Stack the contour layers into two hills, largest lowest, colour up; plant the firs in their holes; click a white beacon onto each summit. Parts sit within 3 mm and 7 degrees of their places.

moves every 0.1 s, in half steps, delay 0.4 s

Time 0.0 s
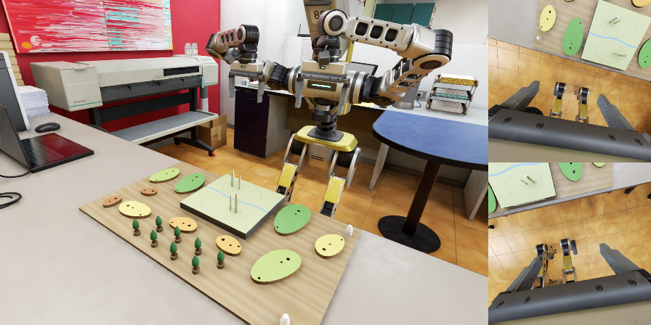C526 R503558501500600500416500554110e472516564 L554550437500600500416500554110e624507442

hold
B503500494
B510500480
B520499462
R497502500 L496502498 B528499448
L494502500 B531499441
R499500501 B529498443
B524498453
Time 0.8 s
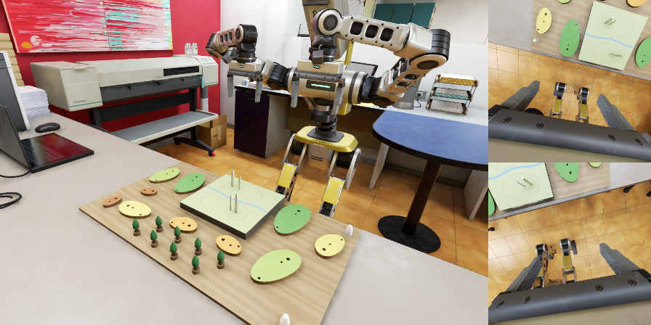C526 R499558503500600500419500559110e471516568 L545550436500600500419500559110e616507437

B517499468
L503498500 B508500486
R502498497 L506498499 B509500498
B520500502
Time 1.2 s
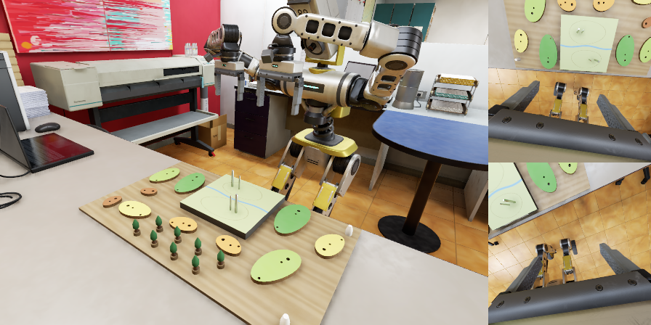C526 R486558509500600500429500571110e469516577 L521550435500600500429500570110e595507427

R498502496 B536500501
B548500500
B555500499
B557500499
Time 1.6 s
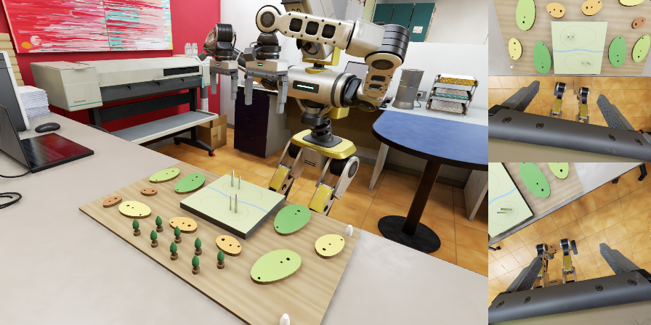C526 R481558509500600500432500573110e467516579 L514549435500600500432500573110e584507423

B553500500
B544500500
B531500500
B515500500
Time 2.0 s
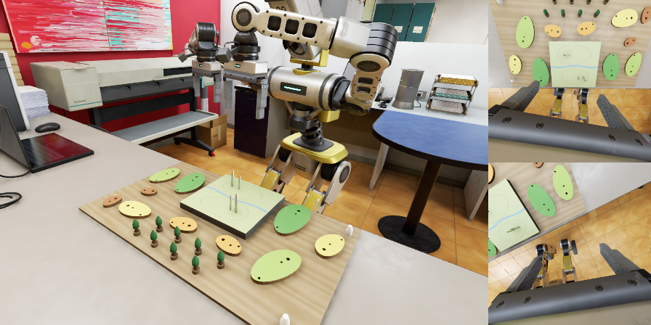C526 R465558494500600500432500573110e453516566 L498550420500600500432500573110e571507410

B506500506
L503498502 B509501520
B519501538
L499504492 B528501552
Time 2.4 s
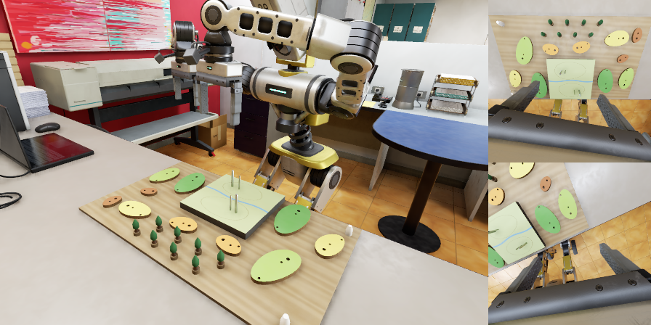C526 R452558482500600500432500573110e438516552 L485550408500600500432500573110e556507396

R498502496 L501502496 B531501557
R501500498 B528501551
B521501538
B511500520
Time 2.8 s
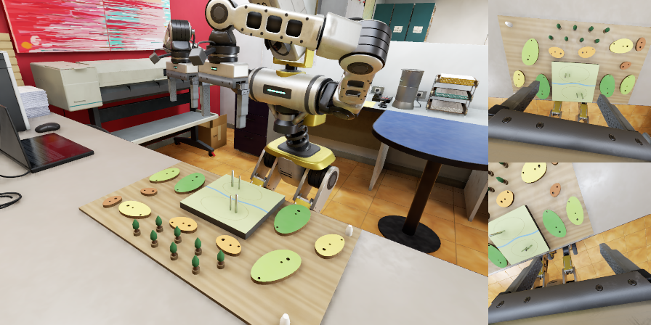C526 R450558467500600500425500566110e428516535 L490550396500600500425500566110e561507391

L498498504
R500500506
L499500501
R499500499
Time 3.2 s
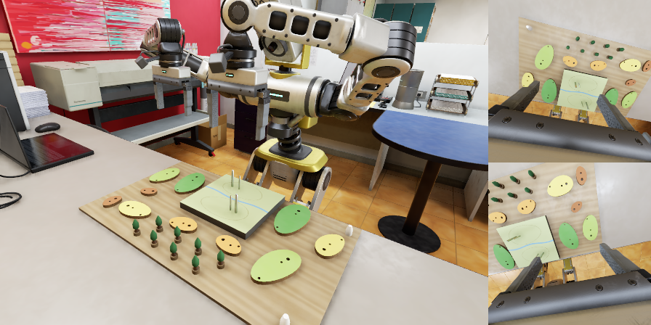C526 R449558448500600500418500557110e419516513 L497550382500600500417500556110e568507386

hold
hold
hold
R500496500 L500494500
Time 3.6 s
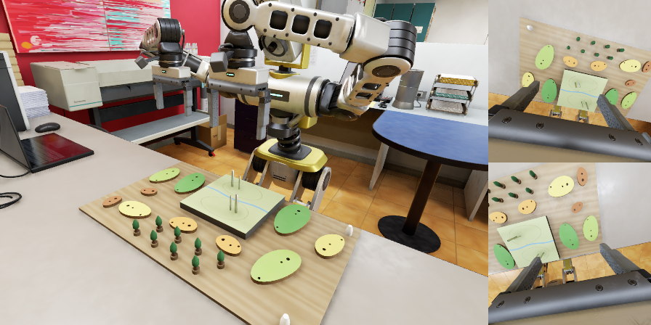C526 R449558449500600500418500557110e419516514 L497550383500600500418500557110e568507386

R500484500e500484500 L500484500e500484500
R500468500e500466500 L500468500e500466500
R500456500e500456500 L500456500e500458500
R500448500e501456499 L500448500e499456501
R500452500e501458499 L500452500e499458501
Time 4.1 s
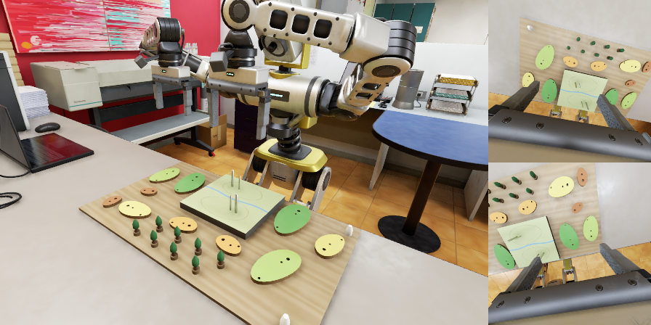C526 R449558449500600500418500557110e419516514 L497549383500600500418500557110e568507387

R501460501e500460500 L500460500e500460500
R500462500e500460500 L500464500e500460500
R500460500e500460500 L500460500e500460500
R500462500e500460500 L500460500e500460500
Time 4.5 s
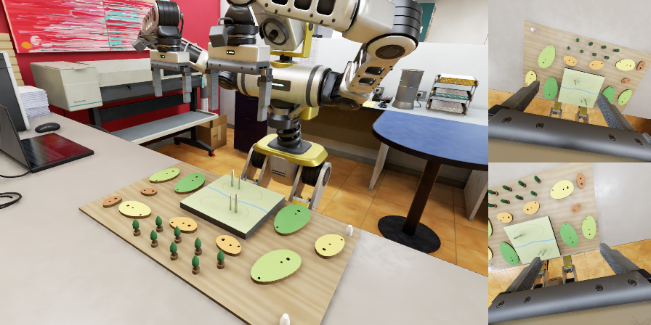C526 R448547449500600500418500557110e419507513 L497539383500600500418500557110e568499387

R500460500e500460500 L500460500e500460500
R500460500e500460500 L500462500e501460499
R500464500e499460501 L500464500e501460499
R500472500e499464501 L500472500e503462497
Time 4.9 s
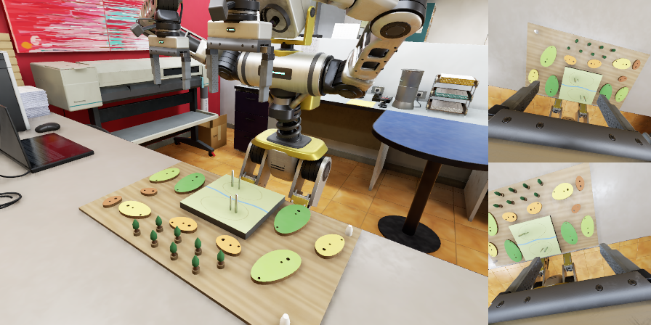C526 R449538449500600500418500557110e419498513 L497530383500600500418500557110e568490387

R500486500e499480501 L500486500e503478497
hold
hold
hold
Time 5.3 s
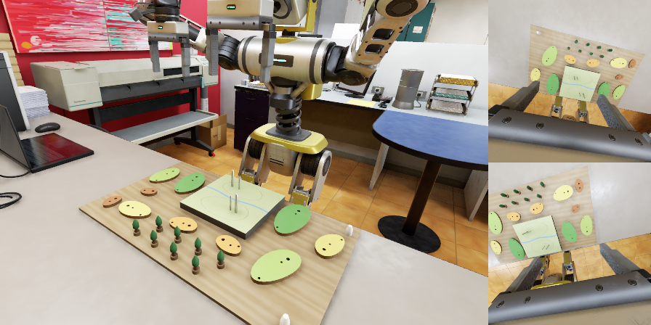C526 R449530449500600500418500557110e419489513 L497522383500600500418500557110e568481387

hold
L500498500
E506512
E518535
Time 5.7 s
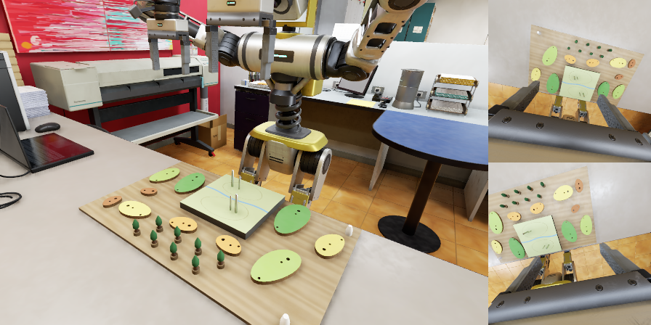C526 R449529449500600500418500557110e419487514 L497521383500600500418500557110e568478386

E529558
E533565
E525550
hold
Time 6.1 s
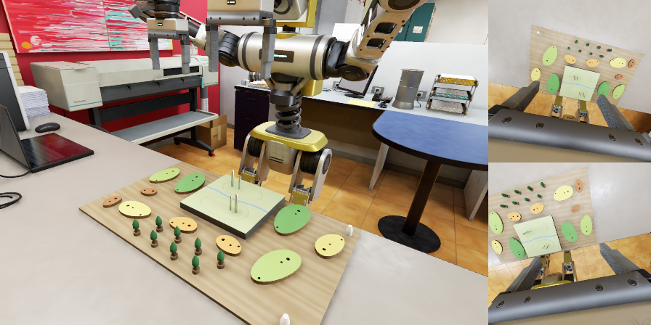C526 R449529449500600500418500557110e419487513 L497521383500600500418500557110e568478386

hold
hold
hold
hold
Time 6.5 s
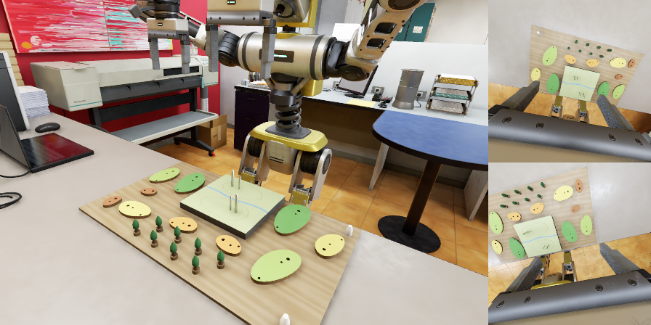C526 R449529449500600500418500557110e419487513 L497521383500600500418500557110e568478386

hold
R501510502500510500500
R502524503500524500500
R505548504500546500500
R508568504500566500497
R509586506500582500500e493516505
